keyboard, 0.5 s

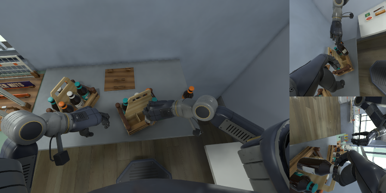R 31 567 265, -31 71 63, -90 0 -44, 19, tips 15 29 124, 24 65 126, 6 61 125, -10 43 56, -22 42 51. L -176 522 158, 0 100 0, -79 0 -61, 42, tips 15 -18 124, 24 -75 125, 6 -75 125, -10 -41 66, -21 -40 60. Base. Head -6 60. Camera 855, 0 87 50, 100 0 0

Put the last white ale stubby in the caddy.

R> a26 f8 w27 x15
